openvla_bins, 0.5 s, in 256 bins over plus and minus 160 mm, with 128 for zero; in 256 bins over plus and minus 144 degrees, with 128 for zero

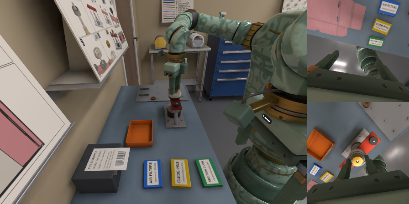R 93 -58 629, 4 85 53, 56 -45 69, 40. L 194 114 268, 5 85 53, -1 -53 85, 110. Base. Camera 434, -4 -85 -53

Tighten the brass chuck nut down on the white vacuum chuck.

128 128 128 127 99 110 56 128 128 128 128 128 128 255 128 128 128
